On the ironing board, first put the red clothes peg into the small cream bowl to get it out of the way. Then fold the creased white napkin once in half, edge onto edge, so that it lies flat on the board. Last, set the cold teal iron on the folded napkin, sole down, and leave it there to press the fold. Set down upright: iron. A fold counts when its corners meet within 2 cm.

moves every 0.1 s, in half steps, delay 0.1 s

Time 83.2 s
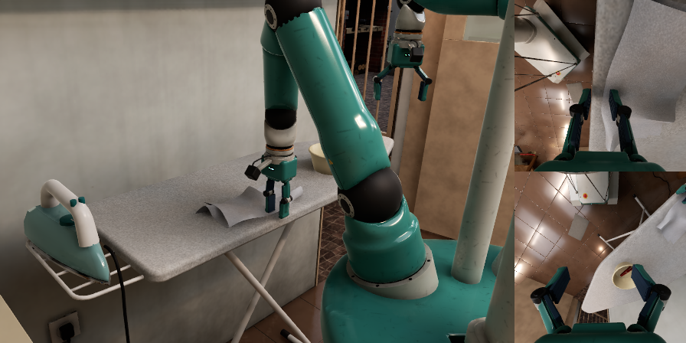C522 R591561522500600500400500502096e638509468 L518622492500600500427500569030e518507448

hold
hold
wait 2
L499478497
L496456499500502500500
L484436503500504500500
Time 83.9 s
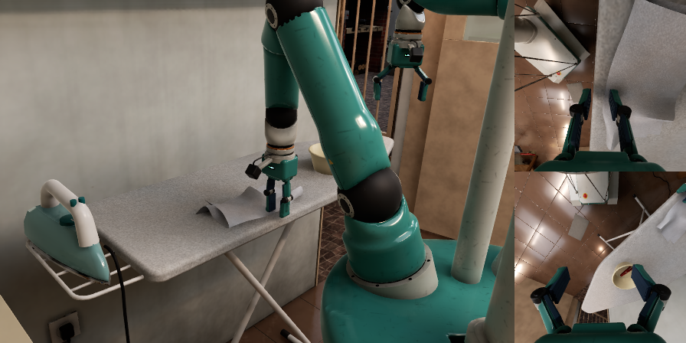C522 R591561522500600500400500502096e638509468 L518618492500600500428500569030e519505444

L467432504
L440450504500504500500
L417476505
L406490506498502499500
L403492508498502499500
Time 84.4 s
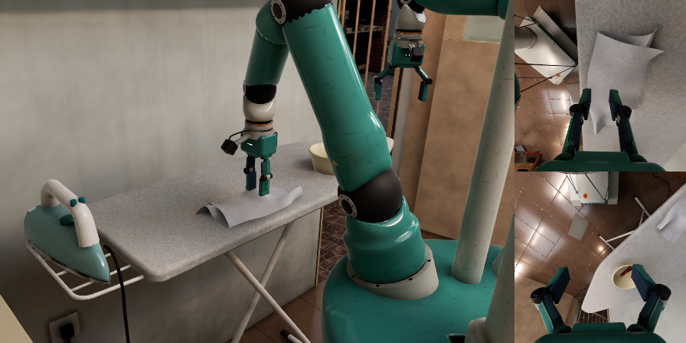C522 R591561522500600500400500502096e639509468 L500607494500600500430500571030e519505440

L408492507
L415492505499502502500
L430494503
L447496502501502503500
L470496501
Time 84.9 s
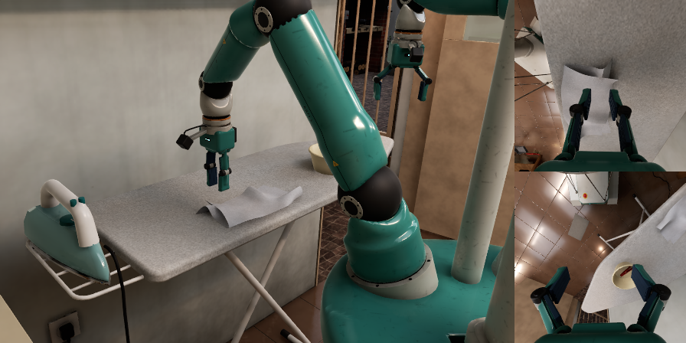C522 R591561522500600500400500502096e639509468 L480606495501600500431500572030e513509444

hold
hold
hold
L514514490500512500535
L526532479500524500500
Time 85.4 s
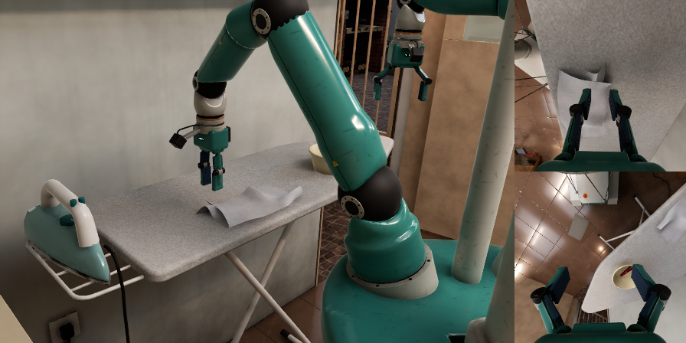C522 R591561522500600500400500502096e638509468 L480607495500600500434500575030e513509444

L532542472500530500500
L532546472500530500500
L522548477500520500500
L514546483
L508538488
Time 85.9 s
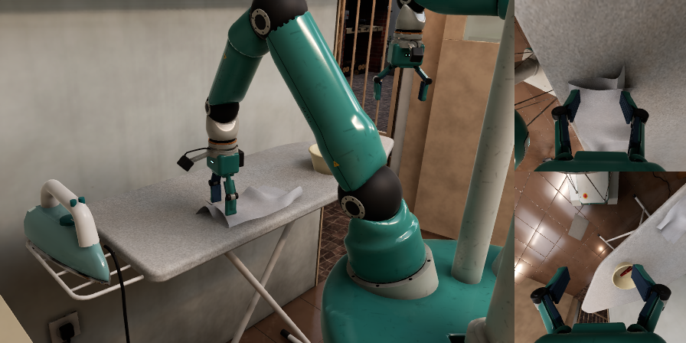C522 R591561522500600500400500502096e638509468 L486620488500600500450500587065e511510445

L504526493
L501512496
hold
L501504498500500500497
L501504498500500500509
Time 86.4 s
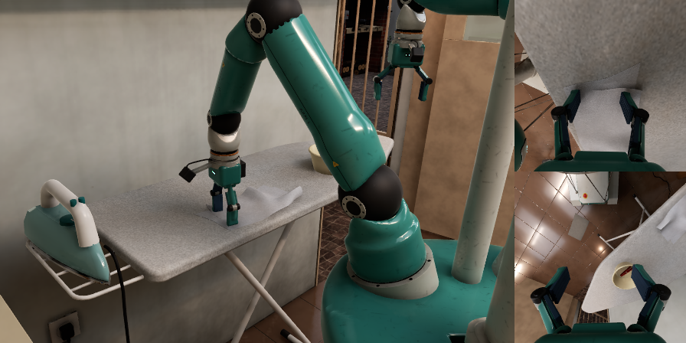C522 R591561522500600500400500502096e638509468 L487623488500600500450500587066e510511446

hold
hold
hold
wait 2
L499504496500496500500
L499504489500490500500
